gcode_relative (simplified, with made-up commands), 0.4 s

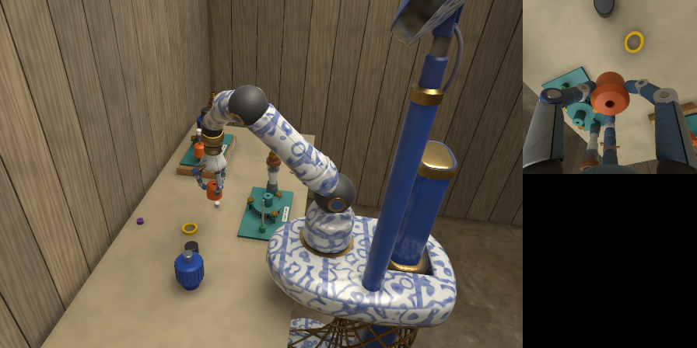R 457 -212 202, 2 0 -100, 57 -82 1, 48, tips 0 -31 146, 28 16 146, -29 17 146. Base. Camera 149 865 1042, 11 -81 -57, -99 -15 3

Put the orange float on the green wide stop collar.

G91 G1 X-103.7 Y0.6 Z45.5 A0.0 B0.0 C0.0 S33.8
